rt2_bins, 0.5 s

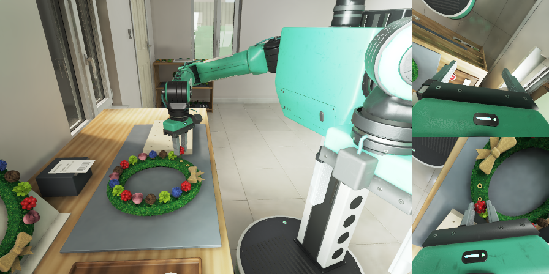R 502 -169 88, 0 0 -100, 83 56 0, 28. L 417 402 253, 0 0 -100, 0 100 0, 110. Base. Camera 677 544 485, -32 -84 -43, -94 35 1

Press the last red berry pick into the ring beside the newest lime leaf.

0 128 127 120 128 128 128 255 128 128 128 128 128 128 0 128 128 128
